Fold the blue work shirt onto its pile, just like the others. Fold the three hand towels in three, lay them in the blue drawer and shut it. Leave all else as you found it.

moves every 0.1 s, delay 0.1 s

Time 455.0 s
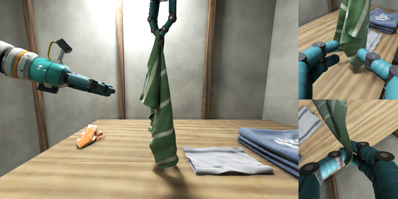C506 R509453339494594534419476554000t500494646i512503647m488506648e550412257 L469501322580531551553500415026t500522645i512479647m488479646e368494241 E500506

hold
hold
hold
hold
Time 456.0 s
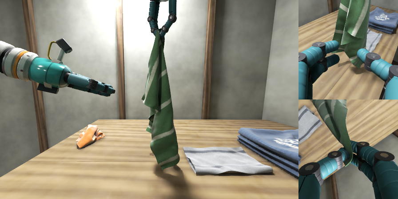C506 R509453339494594534419476554000t500494646i512503647m488506648e550412257 L469501322580531551553500415026t500522645i512479647m488479646e368494241 E500506

hold
hold
hold
hold
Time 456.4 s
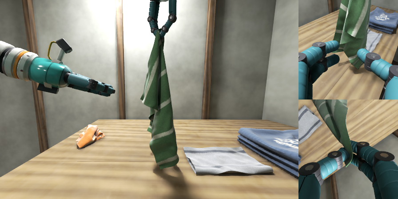C506 R509453339494594534419476554000t500494646i512503647m488506648e550412257 L469501322580531551553500415026t500522645i512479647m488479646e368494241 E500506

hold
hold
hold
hold
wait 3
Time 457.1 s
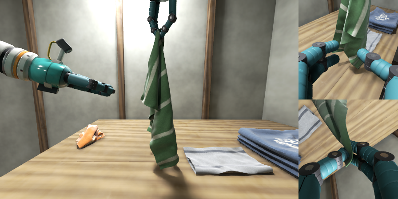C506 R509453339494594534419476554000t500494646i512503647m488506648e550412257 L469501322580531551553500415026t500522645i512479647m488479646e368494241 E500506

hold
hold
hold
hold
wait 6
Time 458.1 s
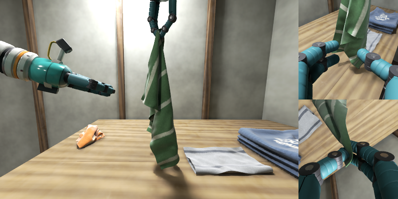C506 R509453339494594534419476554000t500494646i512503647m488505648e550412257 L469501322580531551553500415026t500522645i512479647m488479646e368494241 E500506

hold
hold
hold
hold
hold
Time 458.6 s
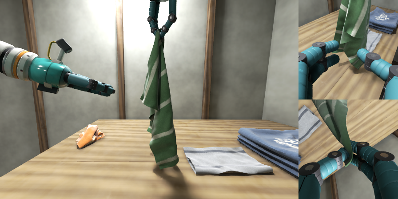C506 R509453339494594534419476554000t500494646i512503647m488505648e550412257 L469501322580531551553500415026t500522645i512479647m488479646e368494241 E500506

hold
hold
hold
hold
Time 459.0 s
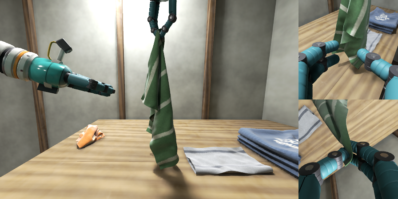C506 R509453339494594534419476554000t500494646i512503647m488505648e550412257 L469501322580531551553500415026t500522645i512479647m488479646e368494241 E500506

hold
hold
hold
hold
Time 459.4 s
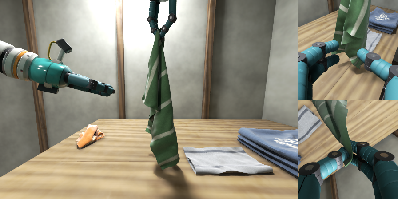C506 R509453339494594534419476554000t500494646i512503647m488505648e550412257 L469501322580531551553500415026t500522645i512479647m488479646e368494241 E500506

hold
hold
hold
hold
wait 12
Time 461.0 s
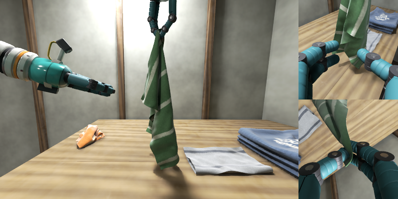C506 R509453339494594534419476554000t500494646i512503647m488505648e550412257 L469501322580531551553500415026t500522645i512479647m488479646e368494241 E500506

hold
hold
R500500500500496499500 L501500500500501500500
R500500500501492497500 L502500499500502500500
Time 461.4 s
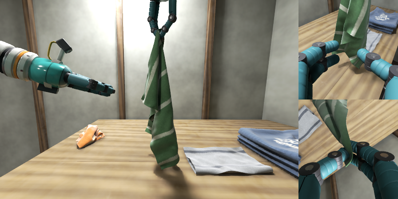C506 R509453339494594534419476554000t500494646i512503647m488505648e550412257 L469501322580531551553500415026t500522645i512479647m488479646e368494241 E500506

R500500501501488496500 L503500499500503500500
R500499501501485496500 L504500498500504500500
R501500501500485496500 L504500498500504500500
R500500500500485496500 L505500499500504500500
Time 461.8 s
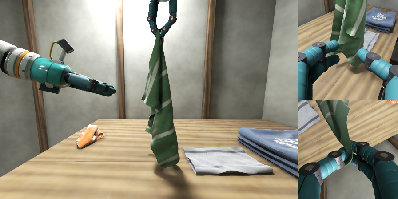C506 R509453339493594534410480539000t500494646i512503647m488505648e551413257 L470500321583531547549500413026t500522645i512479647m488479646e369496242 E500506

R500500500501484495500 L505501499500503500500
R501500500501484495500 L504501498500503500500
R500500500501484496500 L504501498500504500500
R500500500501485496500 L504500499500504500500
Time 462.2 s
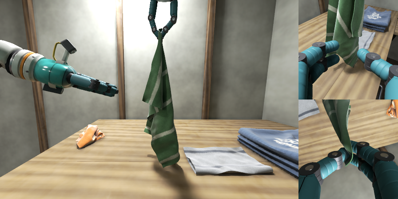C506 R509453339492594532402486516000t500494646i512503647m488505648e552414259 L472501320585531543545500411026t500522645i512479647m488479646e371498244 E500506

R500501500501485495500 L504500499500503500500
R500501500500484495500 L504500498500503500500
R500500500500484496500 L504500498500504500500
R500499500501485496500 L504500498500504500500
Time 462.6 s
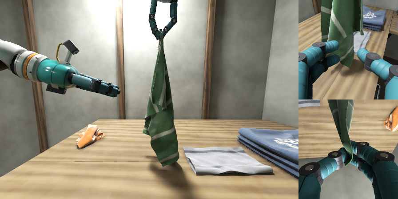C506 R509453340491595531401493492000t500494646i512503647m488505648e554415260 L474501319587531538540500408026t500522645i512479647m488479646e372500246 E500506

R501500500501485495500 L505500498500504500500
R500500500501485495500 L504501498500503500500
R500500500501485496500 L504501499500503500500
R500500500501485496500 L504501499500504500500
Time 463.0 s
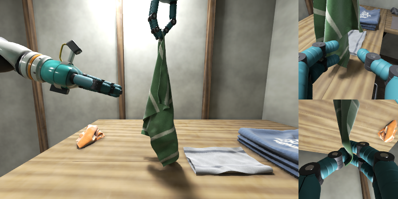C506 R509453339490595530404499471000t500494646i512503647m488505648e554416261 L476501319589531533535500406026t500522645i512479647m488479646e374502247 E500506

R500500500500488496500 L504500499
R500500500500492497500 L502500499500502500500
R500500500500496499500
L500500500
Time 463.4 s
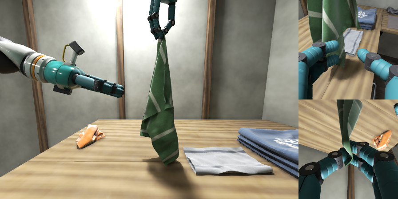C506 R509453339490595529412505452000t500494646i512503647m488505648e554417262 L478501318591531529530501405026t500522645i512479647m488479646e375503249 E500506

hold
hold
hold
hold
